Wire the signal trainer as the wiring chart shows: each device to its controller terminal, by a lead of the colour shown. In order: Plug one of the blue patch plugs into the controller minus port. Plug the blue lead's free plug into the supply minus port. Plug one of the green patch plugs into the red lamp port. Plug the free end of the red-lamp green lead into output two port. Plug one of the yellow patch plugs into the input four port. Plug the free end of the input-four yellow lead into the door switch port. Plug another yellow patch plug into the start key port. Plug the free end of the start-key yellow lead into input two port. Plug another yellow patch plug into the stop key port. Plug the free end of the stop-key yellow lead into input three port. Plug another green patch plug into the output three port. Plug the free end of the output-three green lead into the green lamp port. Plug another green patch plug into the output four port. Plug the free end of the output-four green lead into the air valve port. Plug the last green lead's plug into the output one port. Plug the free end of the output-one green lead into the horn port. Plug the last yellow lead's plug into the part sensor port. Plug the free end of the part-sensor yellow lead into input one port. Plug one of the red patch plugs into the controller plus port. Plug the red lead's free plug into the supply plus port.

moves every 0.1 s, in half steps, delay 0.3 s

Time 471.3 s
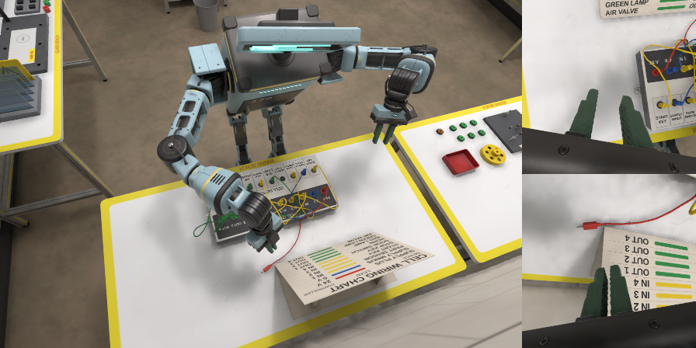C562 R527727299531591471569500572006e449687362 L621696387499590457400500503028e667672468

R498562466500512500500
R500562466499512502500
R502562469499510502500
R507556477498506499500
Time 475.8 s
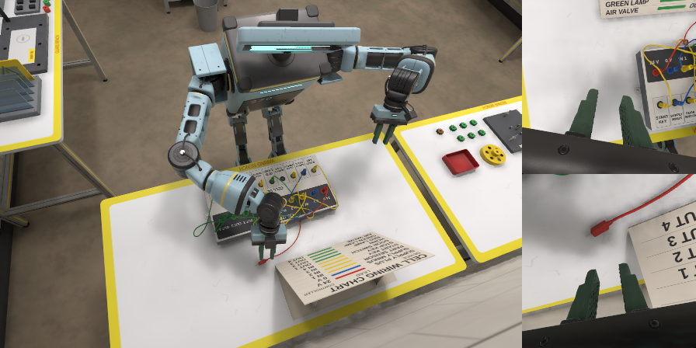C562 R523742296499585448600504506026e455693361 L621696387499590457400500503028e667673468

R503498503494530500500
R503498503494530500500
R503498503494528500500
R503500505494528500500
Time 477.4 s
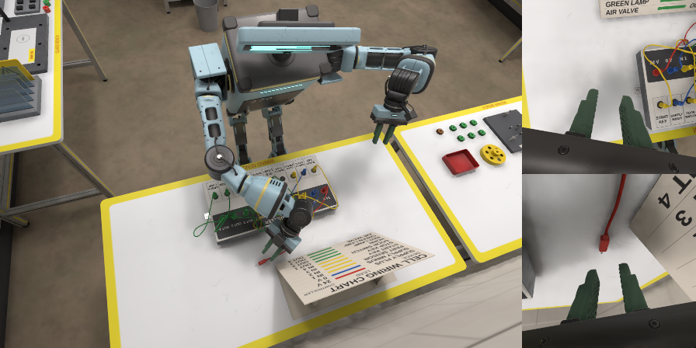C562 R525749298457577453573500432026e482699362 L621696387499590457400500503028e667673468

hold
hold
R499504497497502501500
R497510497497506503500
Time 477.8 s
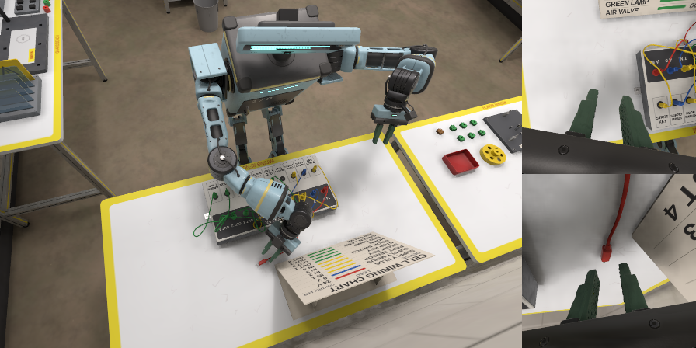C562 R525753298455577454572500430026e484701363 L621696387499590457400500503028e667673468

R497514497497508503500
R495514496497510503500
R493516496496510505500
R494520494496510505500
R492522493497508503500
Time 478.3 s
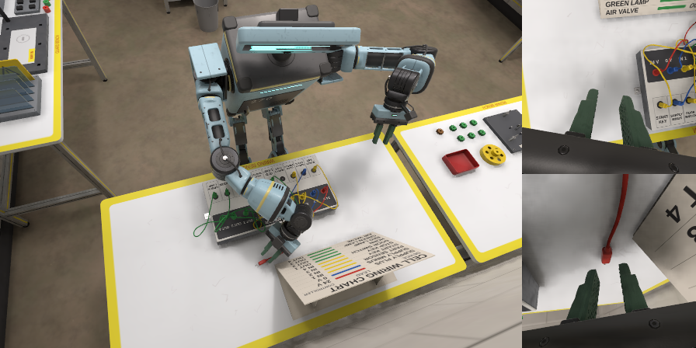C562 R524755298452575455569500428026e486702364 L621696387499590457400500503028e667673468

R492520493497506503500
R492516493497504501500
R494514494
R493512496
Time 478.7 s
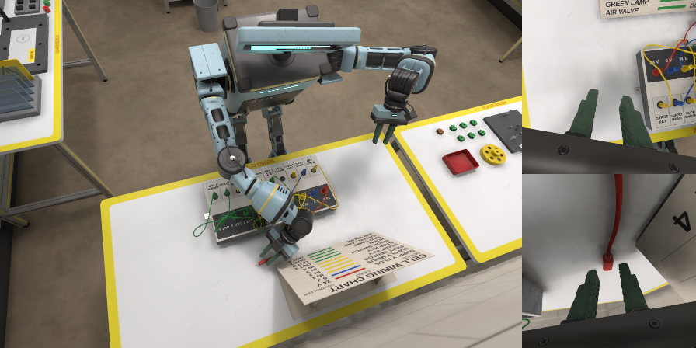C562 R522759296446572457563500423026e492705366 L621696387499590457400500503028e667673468

R496508499
hold
hold
R500500500500500500474
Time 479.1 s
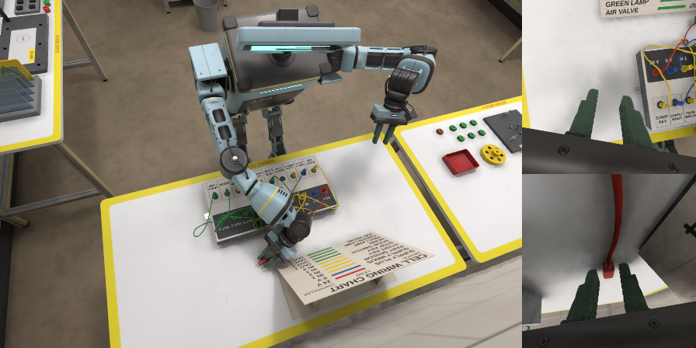C562 R521762295446572457562500422026e492706367 L621696387499590457400500503028e667673468

hold
hold
hold
hold
hold
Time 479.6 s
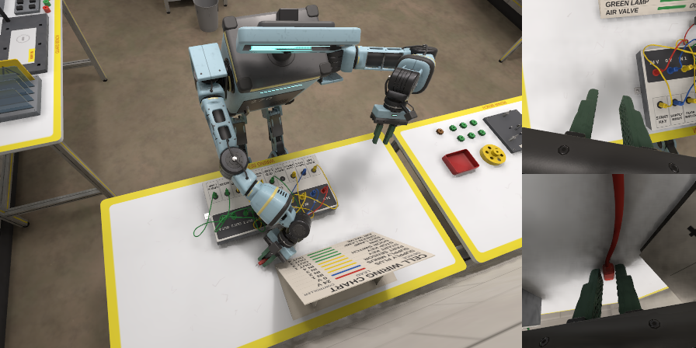C562 R521762295446572457562500422012e492706367 L621696387499590457400500503028e667673468

R500490500
R500480500
R500468500
R500458500
R499444502500498500500
R501434504502496501500
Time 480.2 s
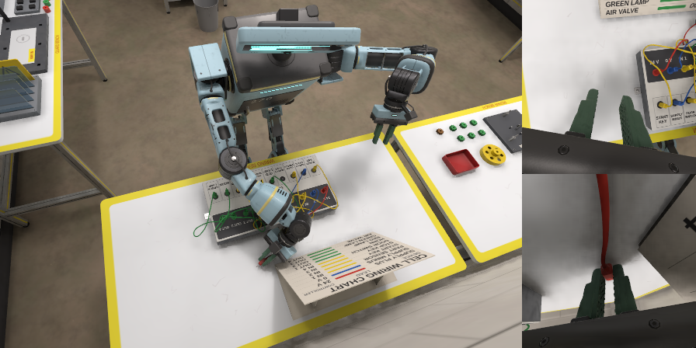C562 R521760295446572457562500422012e491705366 L621696387499590457400500503028e667673468

R502422507502496501500
R503414509503494499500
R504416514504486499500
R505424516508478501500
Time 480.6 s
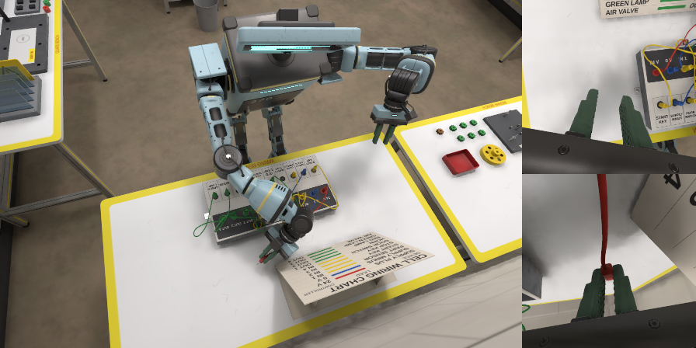C562 R521749296446572456564500423012e488699364 L621696387499590457400500503028e667673468

R507442517509470499500
R507458517509468497500
R505470516511468497500
R507476517511466499500
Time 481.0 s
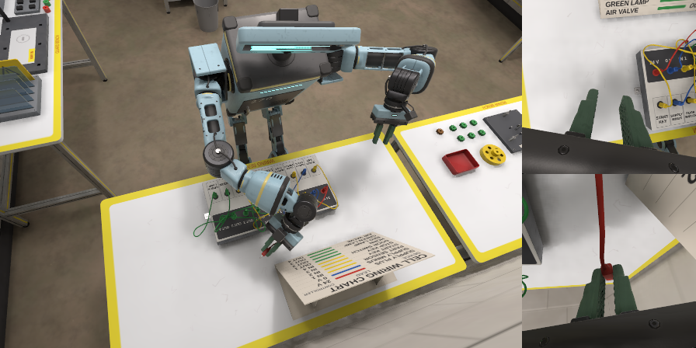C562 R522731299452574453572502430012e481690362 L621696387499590457400500503028e667673468

R507482519511466499500
R507482519511466497500
R507482519511468497500
R507482519509468497500
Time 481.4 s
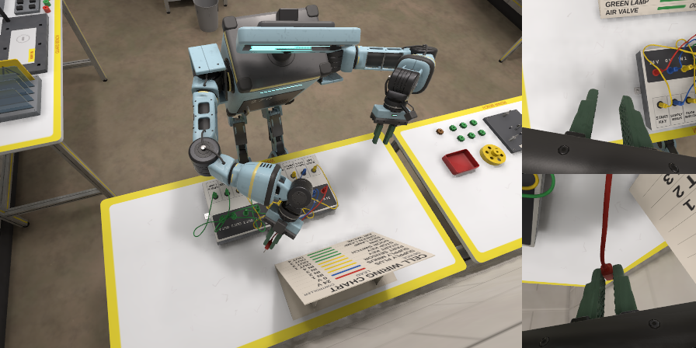C562 R523723302465578448587506451012e471686360 L621696387499590457400500503028e667673468

R507484519509466497500e466486502
R506484521511466499500
R506484521511466499500
R506486521511466497500
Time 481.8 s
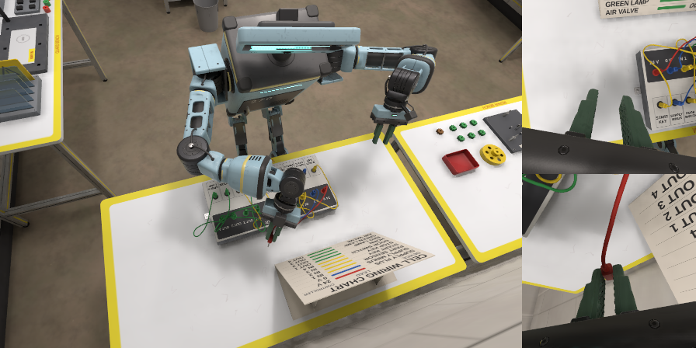C562 R525719307480583447596507474012e463684360 L621696387499590457400500503028e667673468

R504484520509468497500
R506484521509468499500
R508484521510466501500
R505486523510466501500
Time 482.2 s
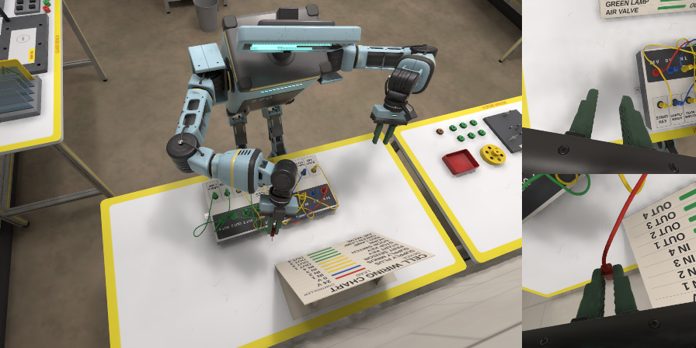C562 R526716311495587451600507501012e457682361 L621697387499590457400500503028e667672468

R505488523510466503500
R505490525510466503500
R503490524509466505500
R503492524509466505500
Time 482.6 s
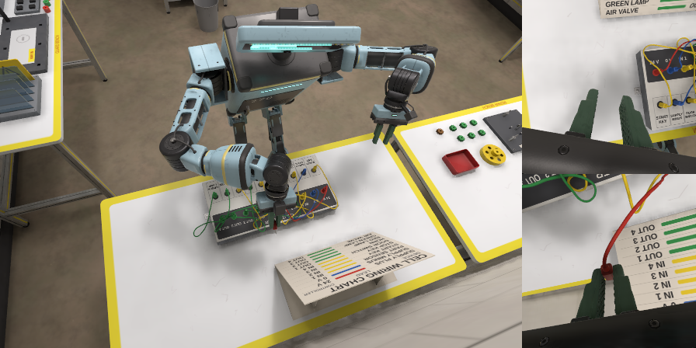C562 R528713316506590457596506526012e452681362 L621696387499590457400500503028e667672468

R505492525506468506500
R504494527506468506500
R504494527506466508500
R503494524506466508500
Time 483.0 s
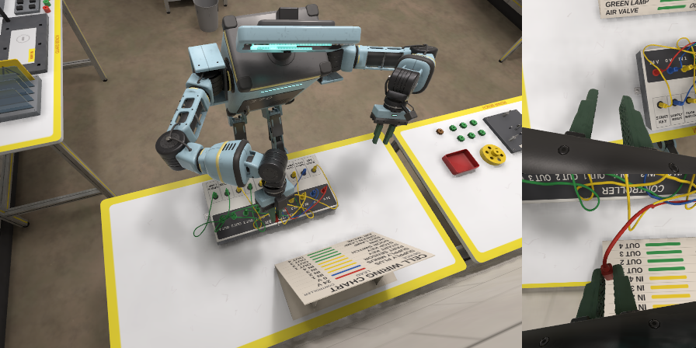C562 R528710321513593466586506551012e450680362 L621696387499590457400500503028e667672468

R502494526505468510500
R502496526505468510500
R502498526505466510500
R502498526505466512500
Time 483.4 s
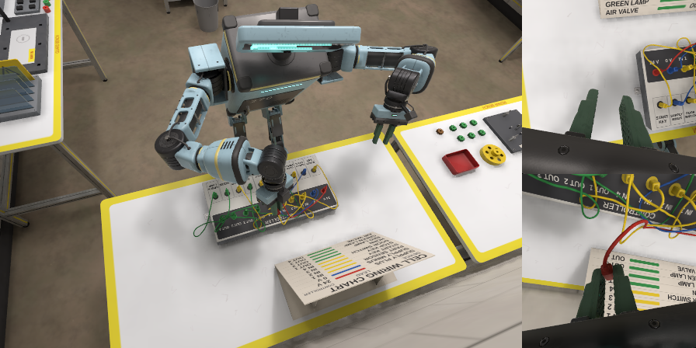C562 R529709327516595473570508571012e450680362 L621696387499590457400500503028e667672468

R502498526505468512500
R503498522503470511500
R502500513502482507500
hold
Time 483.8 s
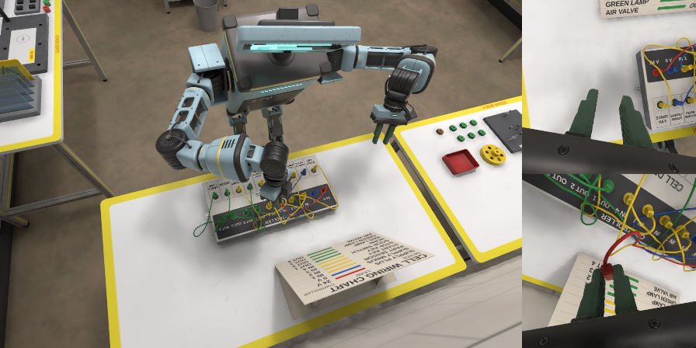C562 R530708332514597481549510586012e451679362 L621696387499590457400500503028e667672468

hold
hold
R501498511501486504500
R502498521501470509500
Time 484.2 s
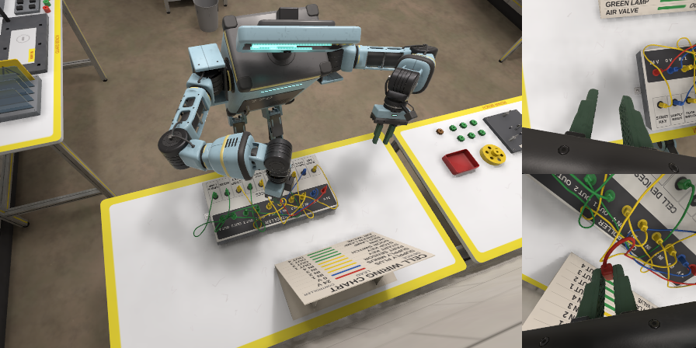C562 R530708336511598484536511593012e453678362 L621696387499590457400500503028e667672468

R500498525503466511500e508488501
R500498525505468512500
R500498525503468511500e508480501
R500502525502466513500e508474502
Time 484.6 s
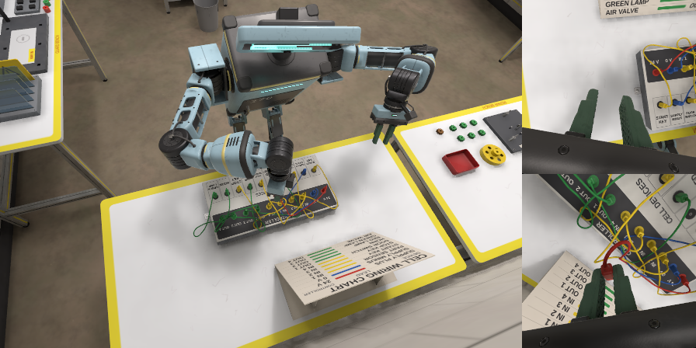C562 R530708339509599486522512597012e453678362 L621696387499590457400500503028e667672468

R500496525502466513500
R502494526503468511500e510474503
R502506526503468511500e509474505 Le501506498
R503500524501468511500
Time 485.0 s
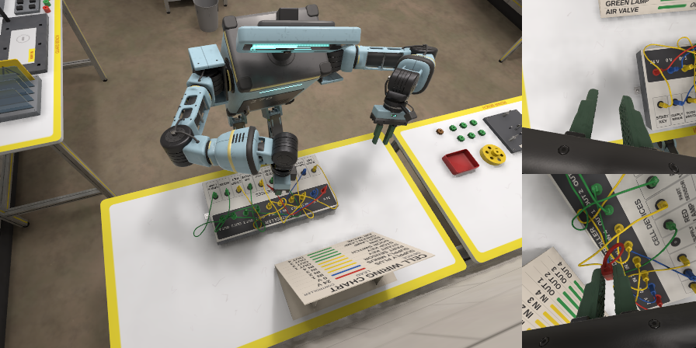C562 R530707344503599489496511599012e455674362 L621696387499590457400500503028e667672468

R500502525500468513500e511480504
R503496524498468512500e513466506
R503504522496468511500
R503506524496468511500
